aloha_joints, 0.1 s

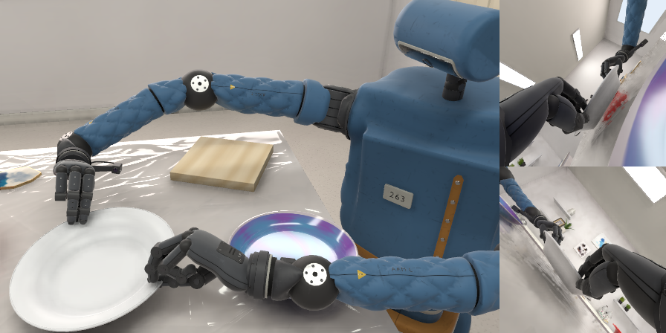R joints -56 128 19 45 54 80 53, 664 -470 62, 61 55 -57, 20 59 78, 0, tips 17 41 122, 24 58 124, 6 54 123, -14 43 56. L joints 95 -6 -87 52 21 7 45, 682 -248 60, 51 -66 -55, -4 62 -79, 0, tips 17 -41 121, 25 -59 124, 6 -54 122, -14 -43 56. Torso joints 245. Camera 982 119 499, -72 -50 -49, -57 82 0
[1.650, -0.098, -1.524, 0.910, 0.369, 0.130, 0.789, 0.00, 0.017, -0.041, 0.121, 0.025, -0.059, 0.124, 0.006, -0.054, 0.122, -0.014, -0.043, 0.056, -0.979, 2.226, 0.338, 0.787, 0.951, 1.399, 0.921, 0.00, 0.017, 0.041, 0.122, 0.024, 0.058, 0.124, 0.006, 0.054, 0.123, -0.014, 0.043, 0.056, 0.245]

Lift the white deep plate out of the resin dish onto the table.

[1.664, -0.100, -1.547, 0.907, 0.379, 0.128, 0.811, 0.00, 0.019, -0.069, 0.106, 0.024, -0.040, 0.116, 0.006, -0.049, 0.120, -0.013, -0.043, 0.056, -0.973, 2.227, 0.331, 0.789, 0.945, 1.396, 0.933, 0.00, 0.021, 0.072, 0.105, 0.023, 0.039, 0.116, 0.006, 0.046, 0.119, -0.014, 0.043, 0.056, 0.246]
